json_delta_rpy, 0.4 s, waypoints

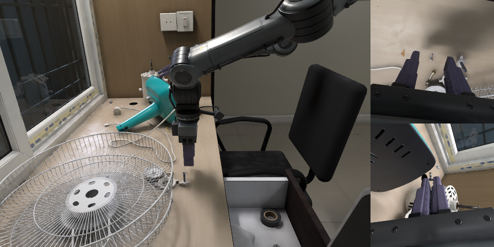R 713 -290 187, 88 -8 -48, 45 -23 86, 7. L 568 265 57, 0 0 -100, 4 100 0, 44. Base. Camera 540 937 461, 5 -92 -40, -100 -4 -3

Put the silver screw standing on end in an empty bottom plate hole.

{"right": {"position": {"x": 7.7, "y": 10.8, "z": -1.6}, "grip": 0.00}, "left": {"position": {"x": -0.3, "y": -0.8, "z": 0.1}, "rotation": {"roll": -0.2, "pitch": -0.4, "yaw": 0.0}}, "base": {"forward": 0.0, "left": -0.5, "turn_left": 0.0}}
